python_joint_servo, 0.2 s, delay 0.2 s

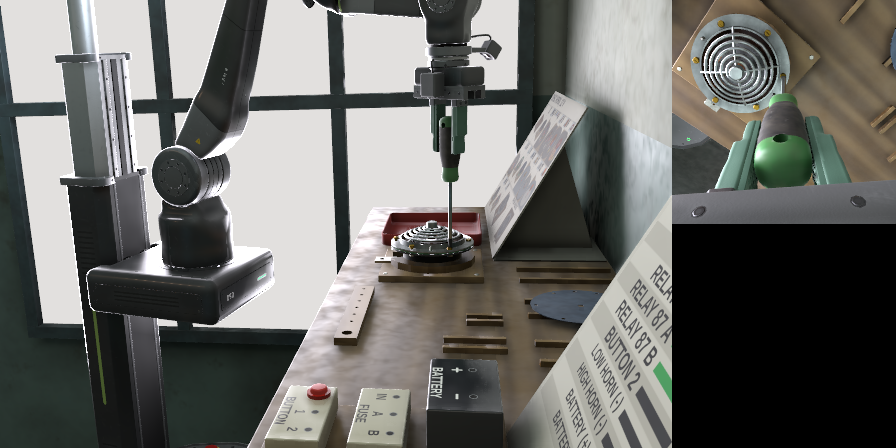R joints 3 34 62 0 84 -62, 606 -97 220, 0 0 -100, 85 -52 0, 31. Torso joints 424. Base. Camera 893 -1253 378, -38 90 -23, 92 38 -4
arm.servo_j([0.056, 0.588, 1.085, -0.004, 1.468, -1.074])
arm.gripper.move(0.031)
torso.move(0.424)
base.move(0.000, 0.000, 0.000)

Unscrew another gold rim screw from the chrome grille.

arm.servo_j([0.053, 0.593, 1.080, -0.004, 1.470, -1.987])
arm.gripper.move(0.021)
